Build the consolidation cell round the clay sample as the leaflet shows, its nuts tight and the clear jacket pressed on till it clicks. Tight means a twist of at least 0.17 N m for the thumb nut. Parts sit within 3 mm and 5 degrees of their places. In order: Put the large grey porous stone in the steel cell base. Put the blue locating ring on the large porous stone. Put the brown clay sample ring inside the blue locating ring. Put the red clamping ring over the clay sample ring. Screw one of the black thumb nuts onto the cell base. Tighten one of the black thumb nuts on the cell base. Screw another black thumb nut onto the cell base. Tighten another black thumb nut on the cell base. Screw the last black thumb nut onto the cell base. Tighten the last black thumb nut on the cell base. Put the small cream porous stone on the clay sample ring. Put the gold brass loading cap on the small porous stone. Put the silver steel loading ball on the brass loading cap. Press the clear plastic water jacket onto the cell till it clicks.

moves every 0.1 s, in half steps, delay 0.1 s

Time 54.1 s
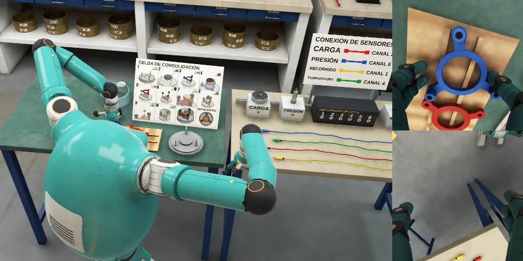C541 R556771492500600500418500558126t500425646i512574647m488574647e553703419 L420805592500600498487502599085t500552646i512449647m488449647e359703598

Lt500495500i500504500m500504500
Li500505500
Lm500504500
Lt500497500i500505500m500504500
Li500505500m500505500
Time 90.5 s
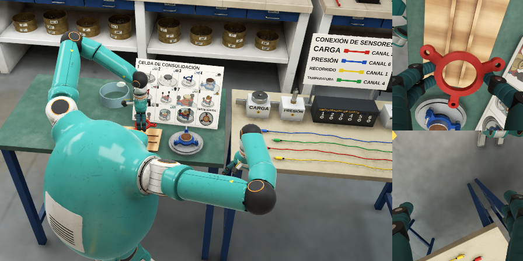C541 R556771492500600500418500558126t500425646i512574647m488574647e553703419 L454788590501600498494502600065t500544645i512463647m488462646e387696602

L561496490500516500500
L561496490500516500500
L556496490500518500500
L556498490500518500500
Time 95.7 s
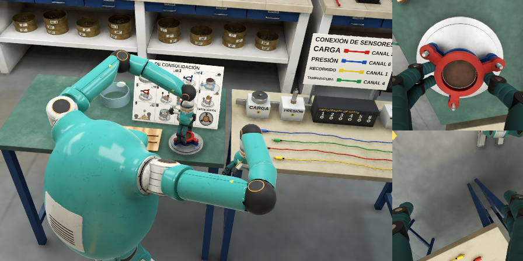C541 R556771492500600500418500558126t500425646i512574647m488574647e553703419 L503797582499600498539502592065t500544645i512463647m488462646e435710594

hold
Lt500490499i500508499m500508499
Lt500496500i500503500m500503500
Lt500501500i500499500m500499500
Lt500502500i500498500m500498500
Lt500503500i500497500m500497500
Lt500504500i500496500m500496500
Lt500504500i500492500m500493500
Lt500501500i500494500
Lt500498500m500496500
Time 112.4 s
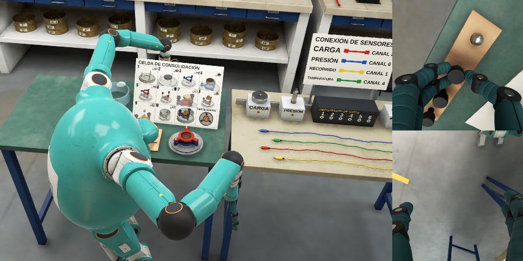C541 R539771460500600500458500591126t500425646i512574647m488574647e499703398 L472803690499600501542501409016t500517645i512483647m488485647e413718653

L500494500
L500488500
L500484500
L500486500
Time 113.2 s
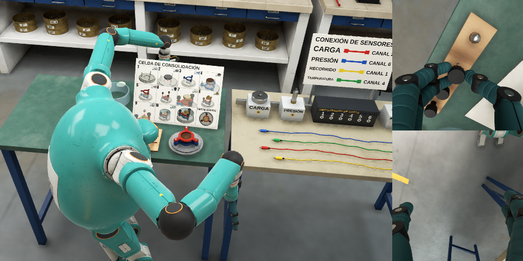C541 R539771460500600500458500591126t500425646i512574647m488574647e499703398 L472798690499600501542501409016t500517646i512483647m488485647e412717652

L500492500
hold
L500500500
hold
L500494500
L502466499
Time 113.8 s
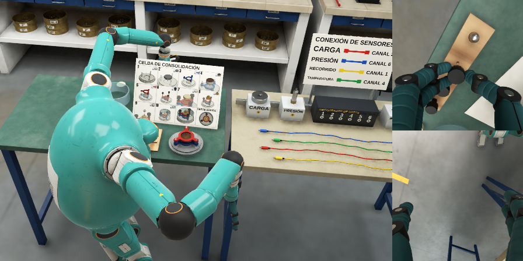C541 R539771460500600500458500591126t500425646i512574647m488574647e499703398 L472796690499600501542501409016t500517646i512483647m488485647e411716652

L502436499
L502420499
L502418499
L499418498
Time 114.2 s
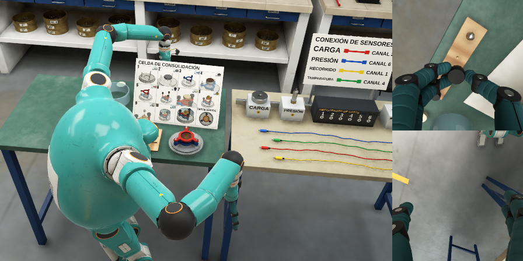C541 R539771460500600500458500591126t500425646i512574647m488574647e499703398 L472785690500600501542501409016t500517646i512483647m488485647e409712652

L499420498
L498420497
L498418497e500474493
L498418497
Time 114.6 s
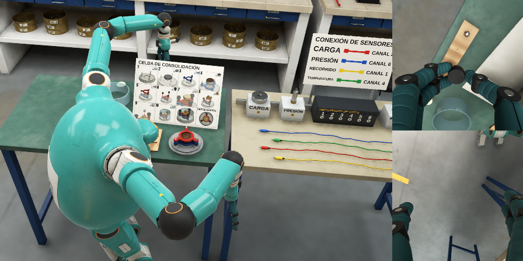C541 R539771460500600500458500591126t500425646i512574647m488574647e499703398 L472767690500600501542501409016t500517646i512483647m488485647e408708651

L499418496
L505424487500492500500
L512432475500482500500
L513436469500478500500
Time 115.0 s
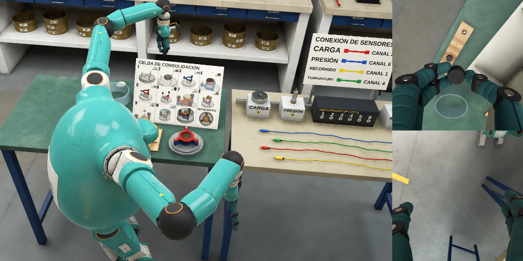C541 R539771460500600500458500591126t500425646i512574647m488574647e499703398 L472749688500600501544501410016t500517646i512483647m488485647e409703649

L514436471498478501500
L514438471498478501500
L516444467500476500500
L519466458500474500500
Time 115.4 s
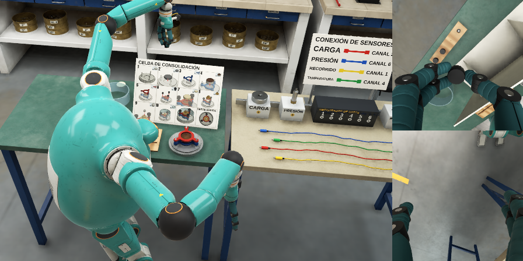C541 R539771460500600500458500591126t500425646i512574647m488574647e499703398 L475735681500600500559501419016t500517646i512483647m488485647e412699648

L525488444500472500500
L529500436500470500500e502490496
L529500436500468500500
L527500437497470499500
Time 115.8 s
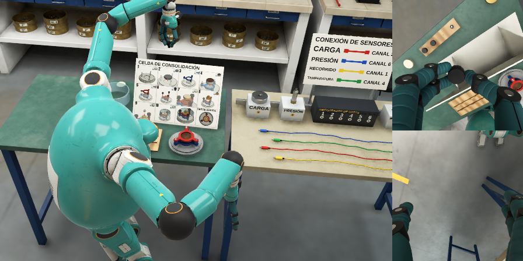C541 R538771460500600500458500591126t500425646i512574647m488574647e499703398 L480731670500600501575501433016t500517646i512483647m488485646e413697647

L527504437497470499500
L527500437500470500500
L529496436500470500500
L529496436500468500500
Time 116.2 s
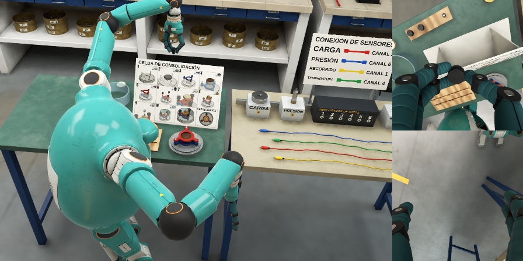C541 R539771460500600500458500591126t500425646i512574647m488574647e499703397 L486731656499600501588501452016t500517646i512483647m488485646e416696647

L528498439500468500500
L528500439498470501500e523486491
L527504437497470499500
L526516439499468498500
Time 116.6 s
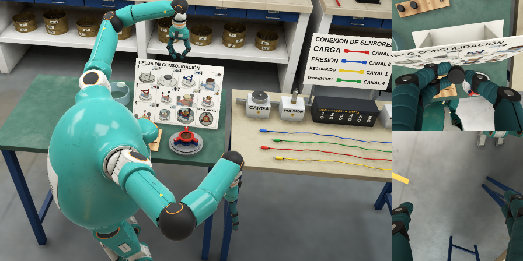C541 R539771460500600500458500591126t500425646i512574647m488574647e499703398 L492730643499600500597501474016t500517646i512483647m488485646e421693645

L523528438500468500500
L520534440500468500500
L520536440500468500500
L518536439500466500500
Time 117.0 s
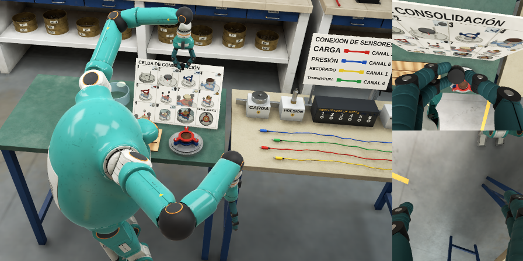C541 R539771460500600500458500591126t500425646i512574647m488574647e499703398 L497735629499600500600501498016t500517646i512483647m488485646e426693644

L519536436499466498500
L519534436499468498500e529494490
L520536438498468501500
L520536438498468501500
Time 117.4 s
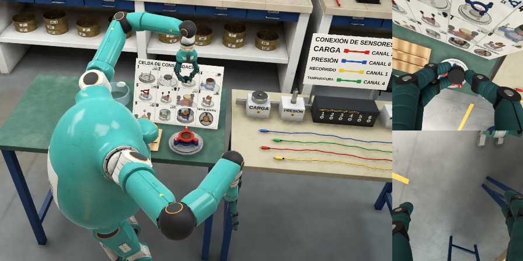C541 R539771460500600500458500591126t500425646i512574647m488574647e499703398 L502743615500600500597500523016t500517646i512483647m488485646e432692642

L521536439500466500500
L521534439499466498500
L521534439499468498500
L521536439500468500500
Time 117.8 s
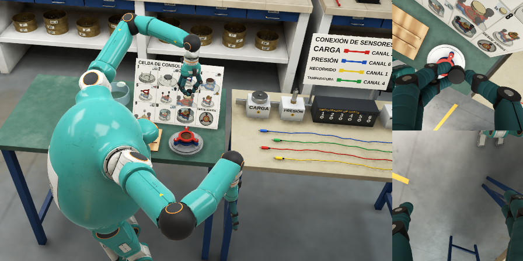C541 R539771460500600500458500591126t500425646i512574647m488574647e499703398 L506751602499600500589501546016t500517646i512483647m488485646e442692639

L521536439500468500500e547496473
L523536438500468500500i500508497m500505498
L521536439499468498500
L515544455497476499500
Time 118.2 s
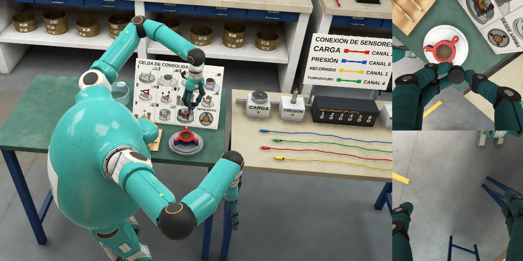C541 R539771460500600500458500591126t500425646i512574647m488574647e499703398 L511759588499600500575500566016t500517646i512483647m488485646e452692633

L509550474498486501500
L506554484498490501500
L506554484498492501500
L507554483497492502500
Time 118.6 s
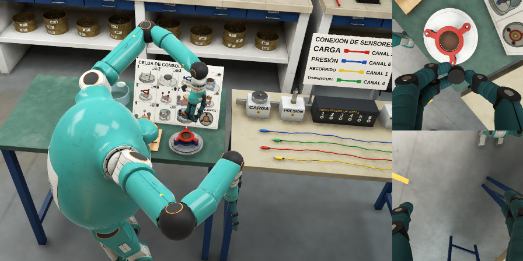C541 R539771460500600500458500591126t500425646i512574647m488574647e499703398 L513770581499600499565502576016t500517646i512483647m488485646e459696630

L509552484497492502500
L506544488498492501500
L503534491500494500500
L503526493500496500500
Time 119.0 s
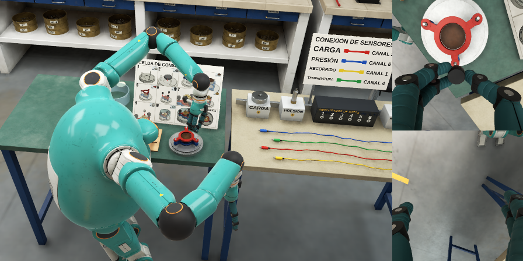C541 R539771460500600500458500591126t500425646i512574647m488574647e499703398 L515781577497600497560504580016t500517646i512483647m488485646e464702628

L501518494
L502512496498498501500
L501510497
hold
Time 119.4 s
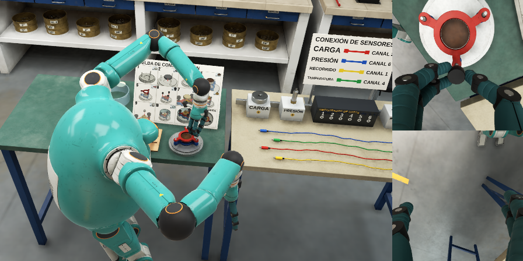C541 R539771460500600500458500591126t500425646i512574647m488574647e499703397 L515785576497600497558504581016t500517646i512483647m488485646e466704628

hold
hold
L502502499502500499500
L501504497
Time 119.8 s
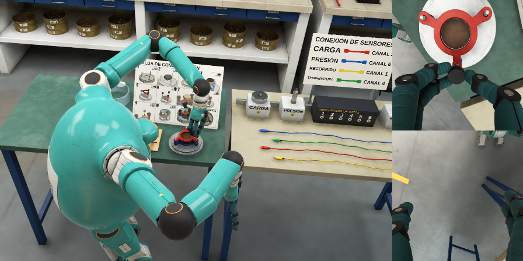C541 R539771460500600500458500591126t500425646i512574647m488574647e499703398 L515786576497600497558505581016t500517646i512483647m488485646e466705628

L501506497502500499500
L500506500
hold
L500500500
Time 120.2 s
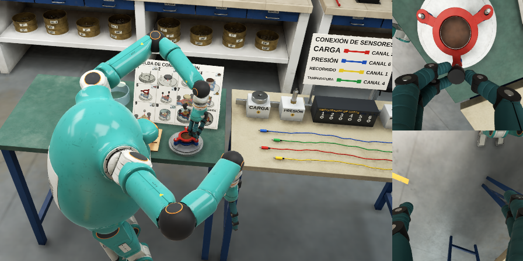C541 R539771460500600500458500591126t500425646i512574647m488574647e499703398 L515787576497600498558503581016t500517646i512483647m488485646e467705627

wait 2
L500500500
L500502500
hold
L500504500
L500504500
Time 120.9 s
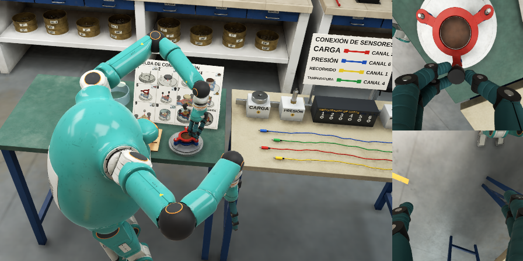C541 R539771460500600500458500591126t500425646i512574647m488574647e499703398 L516788576497600498558503581016t500517646i512483647m488485646e467705627

L500504500
hold
L500504500
hold
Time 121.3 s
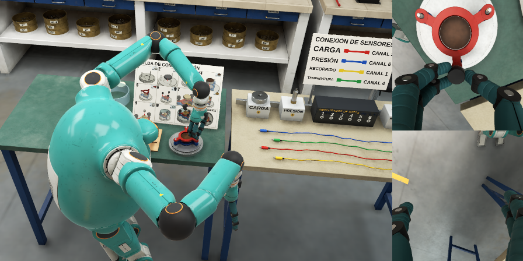C541 R539771460500600500458500591126t500425646i512574647m488574647e499703398 L516788576497600498558503581016t500517646i512483647m488485646e467705627

L500504500
hold
L500502500
L499502498
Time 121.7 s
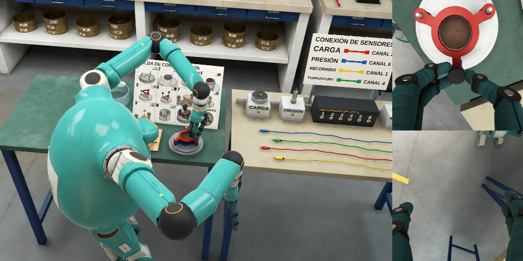C541 R539771460500600500458500591126t500425646i512574647m488574647e499703398 L516789576497600498558503581016t500517646i512483647m488485646e467706627

L499504498
L500504500
L498504501
L500498500
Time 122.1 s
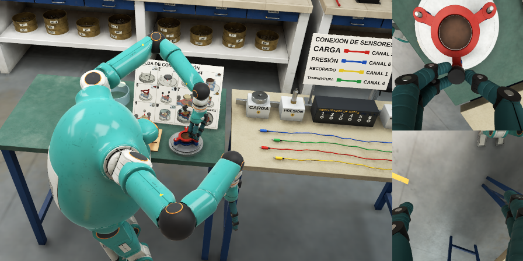C541 R539771460500600500458500591126t500425646i512574647m488574647e499703398 L516790576498600498558503581016t500517646i512483647m488485646e468706627

hold
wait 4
L498500501500506500500
L497502499500538500500
L499504498500570500500
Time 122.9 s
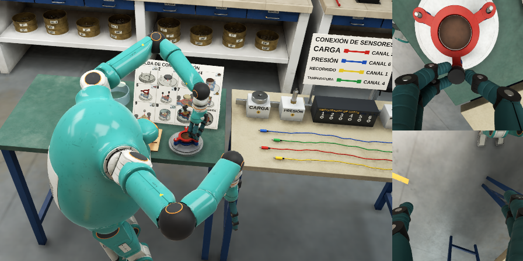C541 R539771460500600500458500591126t500425646i512574647m488574647e499703397 L516790576497600498560503580016t500517646i512483647m488485646e468706627

L499504498500586500500
L499504498500590500500
L499504498501590502500
L499504498501590502500
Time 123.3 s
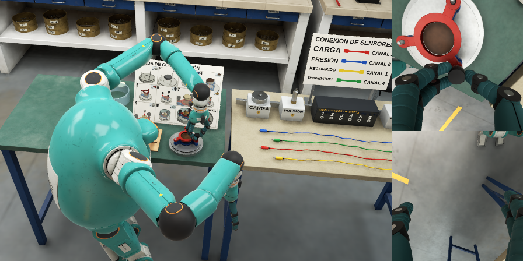C541 R539771460500600500458500591126t500425646i512574647m488574647e499703398 L516790575497600499594503533016t500517646i512483646m488486646e468709627

L499504498500590500500m500504499
L499502498500590500500
L499502498500590500500
L499502498500590500500
